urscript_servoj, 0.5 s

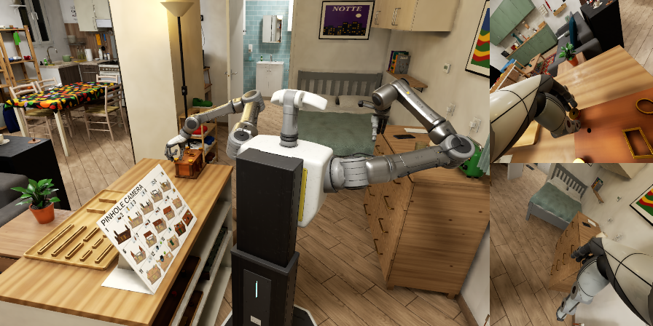R joints 75 71 -31 112 -102 101 -128, 546 -239 327, 0 0 -100, 100 0 0, 104, tips 9 -10 133, 25 112 135, 7 113 135, -11 113 131. L joints 102 35 120 109 -106 -34 10, 221 710 122, 2 0 -100, 58 -82 1, 27, tips 15 -29 134, 26 -72 135, 7 -73 136, -11 -43 71. Torso joints 701. Base. Camera -930 -368 808, 79 44 -42, 49 -87 0
servoj([1.3151, 1.2389, -0.5411, 1.9461, -1.7879, 1.7701, -2.2416]) # right
rq_move(0) # right
set_thumb([0.009, -0.010, 0.133]) # right
set_index([0.025, 0.112, 0.135]) # right
set_middle([0.007, 0.113, 0.135]) # right
set_ring([-0.011, 0.113, 0.131]) # right
servoj([1.7731, 0.6150, 2.0910, 1.8951, -1.8497, -0.5869, 0.1787]) # left
rq_move(189) # left
set_thumb([0.015, -0.029, 0.134]) # left
set_index([0.026, -0.072, 0.135]) # left
set_middle([0.007, -0.073, 0.136]) # left
set_ring([-0.011, -0.043, 0.071]) # left
set_torso([0.701])
set_base([0.000, 0.000, 0.0000])

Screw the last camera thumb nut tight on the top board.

servoj([1.3221, 1.2392, -0.5393, 1.9423, -1.7826, 1.7754, -2.2429]) # right
servoj([1.4584, 0.6105, 1.9784, 1.5428, -2.1937, -1.3394, 1.4061]) # left
rq_move(188) # left
set_thumb([0.015, -0.030, 0.134]) # left
set_ring([-0.011, -0.043, 0.072]) # left
set_torso([0.698])
set_base([0.000, 0.000, 0.0002])
